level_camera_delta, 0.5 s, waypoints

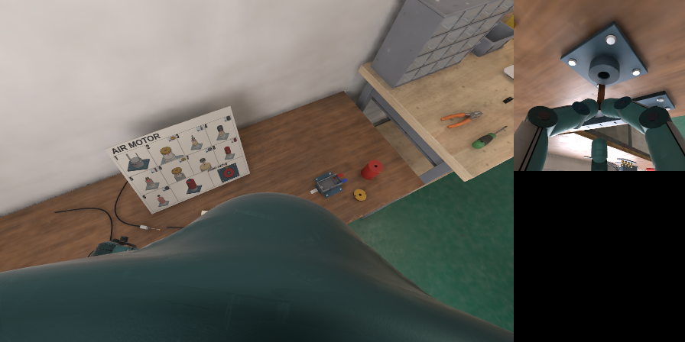R -473 793 -27, -20 85 -50, 77 -18 -62, 28, tips 0 -10 152, 9 5 153, -39 23 153. Base. Camera 840, 0 90 44, 100 0 0

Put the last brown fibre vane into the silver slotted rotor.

R500485501500500500501t500500500i500499500m500500500 B500500500
